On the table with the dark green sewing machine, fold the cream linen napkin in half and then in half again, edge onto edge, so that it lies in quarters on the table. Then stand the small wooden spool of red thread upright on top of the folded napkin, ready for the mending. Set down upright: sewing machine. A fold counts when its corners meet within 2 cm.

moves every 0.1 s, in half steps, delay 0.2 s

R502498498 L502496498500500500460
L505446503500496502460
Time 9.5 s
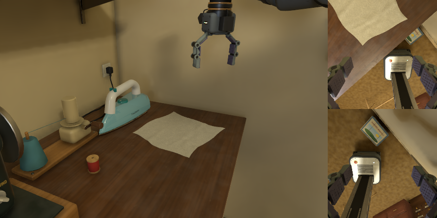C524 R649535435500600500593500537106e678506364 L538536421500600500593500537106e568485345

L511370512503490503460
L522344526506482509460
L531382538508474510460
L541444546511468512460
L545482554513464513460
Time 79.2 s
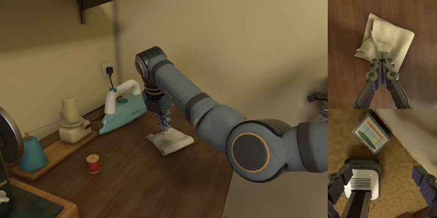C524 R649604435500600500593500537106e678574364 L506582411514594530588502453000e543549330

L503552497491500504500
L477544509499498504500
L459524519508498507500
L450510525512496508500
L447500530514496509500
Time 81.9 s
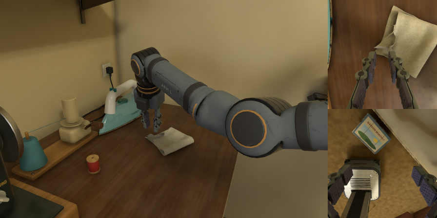C524 R649604435500600500593500537106e678574364 L492583417503594533589513457024e542541335

L577502479
L564522482
L542538487
L514544497
L491536506
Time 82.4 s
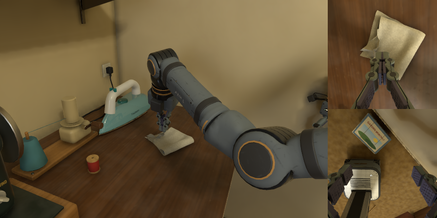C524 R649604435500600500593500537106e678574364 L504584414501594534589514457000e546554329

L472518514
L463504518
L459496519
L459498519
L469502515
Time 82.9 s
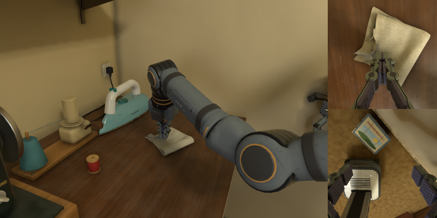C524 R649604435500600500593500537106e678574364 L501590416502594533589513457000e545549332

L480510511
L491516504
L498520500
L502516498
hold
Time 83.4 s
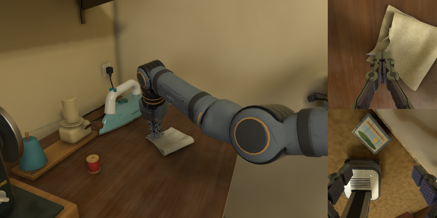C524 R649604435500600500593500537106e678574364 L495592419502594533589513457000e544543336

hold
L503496497
L503482497
L503466497
L509446496
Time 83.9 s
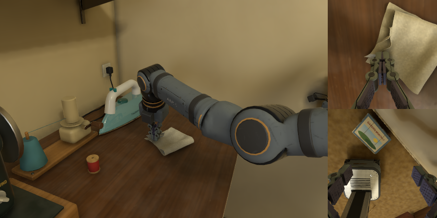C524 R649604435500600500593500537106e678574364 L495593419502594533589513457000e544544336

L515436493
L520440489
L522452487
L518470488500500498500
hold
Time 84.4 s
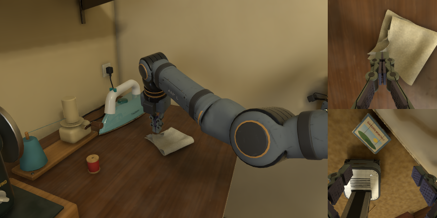C524 R649604435500600500593500537106e678574364 L497584418502594534589514457000e544545334

L505492497
hold
hold
hold
hold
hold
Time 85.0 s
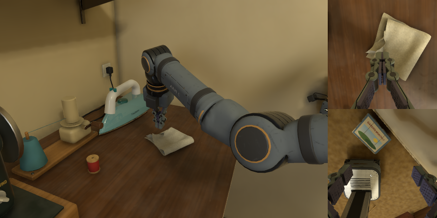C524 R649604435500600500593500537106e678574364 L499581417503594533589513457000e544546334

L490508500500500500532
L480522502
L478534501
L484538500
L493538497
L502534498
L503524497
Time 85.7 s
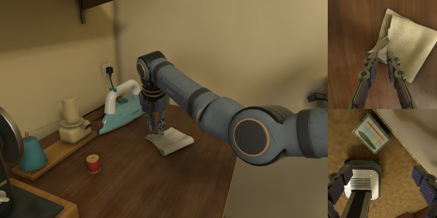C524 R649604435500600500593500537106e678574364 L495587418503594533589512457030e543543335

hold
hold
hold
L503498497
hold
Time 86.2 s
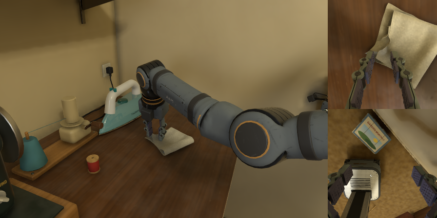C524 R649604435500600500593500537106e678574364 L495591418503594533589513457032e544544335

L503498497500500500468
hold
hold
hold
hold
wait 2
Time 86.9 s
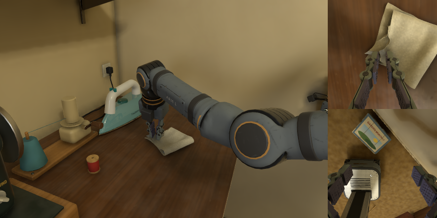C524 R649604435500600500593500537106e678574364 L495591418503594533589513457001e544544335

hold
hold
hold
L498484498
L492474502
L482472504
